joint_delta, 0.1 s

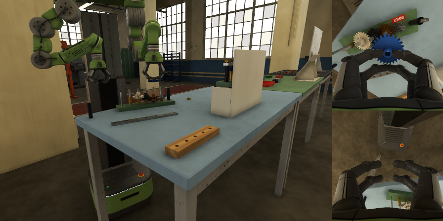R joints -75 -58 36 138 115 154 93, 110 -84 982, 0 0 -100, -12 99 0, 22, tips 18 -19 131, 18 19 130, -18 19 130, -18 -19 130. L joints -9 -25 75 66 106 165 -2, 437 134 1011, -4 -1 -100, 45 89 -2, 12, tips 18 14 130, 18 -14 131, -18 -6 130, -18 6 130. Torso joints 807. Base. Camera 1320 -308 1118, -83 48 -27, 51 86 -3

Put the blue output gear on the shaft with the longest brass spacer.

R500500499500500500501500t500500500i500500501m500500500r500500500 L450491502507504502550488t500492496i500513493m500511494r500489494 B500500500
